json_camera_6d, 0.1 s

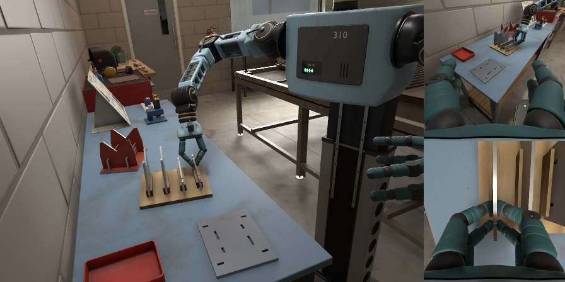R -59 70 938, 15 99 1, -98 15 -15, 0, tips 19 -6 130, 19 8 131, -19 8 131, -19 -7 130. L 278 41 465, -81 9 58, 52 -36 78, 112, tips 19 66 131, 19 -66 131, -19 -66 131, -19 66 131. Base. Camera 477, -8 -92 -39
{"right": {"position": [-0.059, 0.070, 0.938], "rotation": [0.150, -0.014, -0.989, -0.977, 0.149, -0.150], "gripper": 0.000, "thumb": [0.019, -0.006, 0.130], "index": [0.019, 0.008, 0.131], "middle": [-0.019, 0.008, 0.131], "ring": [-0.019, -0.007, 0.130]}, "left": {"position": [0.278, 0.041, 0.465], "rotation": [-0.279, -0.929, -0.245, 0.517, -0.360, 0.776], "gripper": 0.112, "thumb": [0.019, 0.066, 0.131], "index": [0.019, -0.066, 0.131], "middle": [-0.019, -0.066, 0.131], "ring": [-0.019, 0.066, 0.131]}, "base": [0.000, 0.000, 0.000]}

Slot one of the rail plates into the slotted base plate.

{"right": {"position": [-0.062, 0.046, 0.928], "rotation": [0.149, -0.015, -0.989, -0.977, 0.150, -0.150], "gripper": 0.000, "thumb": [0.019, 0.018, 0.113], "index": [0.019, -0.029, 0.102], "middle": [-0.019, -0.028, 0.103], "ring": [-0.019, 0.029, 0.103]}, "left": {"position": [0.278, 0.041, 0.465], "rotation": [-0.279, -0.929, -0.244, 0.518, -0.359, 0.777], "gripper": 0.112, "thumb": [0.019, 0.066, 0.131], "index": [0.019, -0.066, 0.131], "middle": [-0.019, -0.066, 0.131], "ring": [-0.019, 0.066, 0.131]}, "base": [0.000, 0.000, 0.001]}
